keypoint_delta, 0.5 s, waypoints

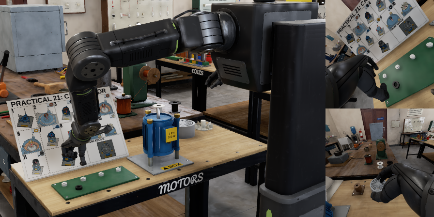R 200 390 1750, -68 71 -19, -27 0 96, 35, tips 13 15 104, 20 63 105, 5 63 105, -8 34 56, -18 33 50. L -285 551 1298, -2 100 3, 64 3 -77, 26, tips 13 -13 91, 13 -67 93, 5 -36 62, -8 -34 55, -18 -33 49. Base. Camera 1412, 0 27 96, 100 1 0

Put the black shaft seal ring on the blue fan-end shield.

R500500500502500496499500505t500500500i501500500m500499500r500500500l501500499 L493548494497499503502500496t500499499i501504499m500500500r500500500l500500500 B500500500
